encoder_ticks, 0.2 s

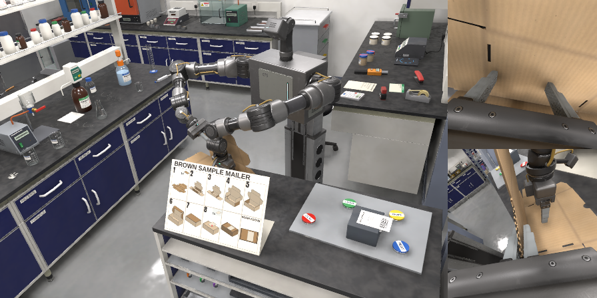R joints 88 57 -111 113 -20 31 72, 444 -159 1027, -11 88 -46, 98 0 -22, 6. L joints 91 -6 -115 73 -69 22 -10, 483 -6 907, -24 0 -97, 0 -100 0, 88. Torso joints 791. Base. Camera 1415 1117 1995, -53 -65 -54, -73 68 -9
3048,2698,787,3336,1825,2400,2870,6,3089,1978,741,2878,1267,2302,1936,88,791,0,0,2048

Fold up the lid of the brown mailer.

3045,2693,790,3323,1824,2410,2883,8,3086,1977,737,2875,1268,2303,1931,88,791,0,0,2048
